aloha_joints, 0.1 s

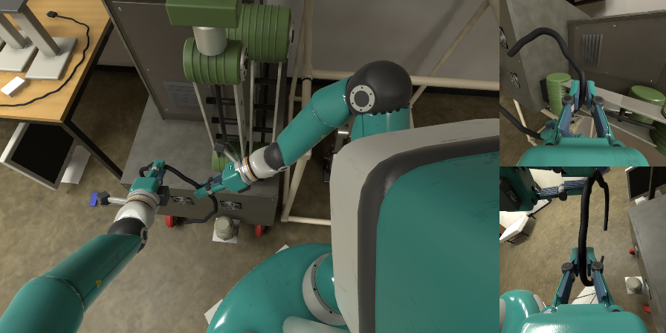R joints 3 31 135 106 41 39, 457 -22 866, 39 81 -44, 66 -58 -48, 10. L joints -11 25 127 153 23 81, 551 32 923, 68 -52 -51, 37 -36 86, 11. Torso joints 455. Camera 150 36 1573, 36 -26 -90, -62 -78 -2
[-0.193, 0.445, 2.222, 2.672, 0.401, 1.413, 0.11, 0.047, 0.542, 2.355, 1.853, 0.713, 0.685, 0.11, 0.455]

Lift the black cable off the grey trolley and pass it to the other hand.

[-0.193, 0.444, 2.223, 2.668, 0.401, 1.418, 0.00, 0.047, 0.542, 2.355, 1.852, 0.713, 0.687, 0.00, 0.455]
